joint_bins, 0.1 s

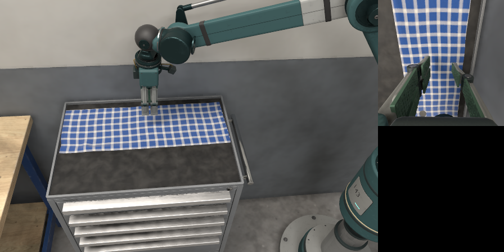R joints 18 41 113 0 88 -18, 982 -318 97, 3 -2 -100, 0 -100 2, 57. Torso joints 180. Camera 963 621 1014, -10 -66 -74, -99 11 4

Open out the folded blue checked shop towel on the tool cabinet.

131 120 133 126 127 125 89 128
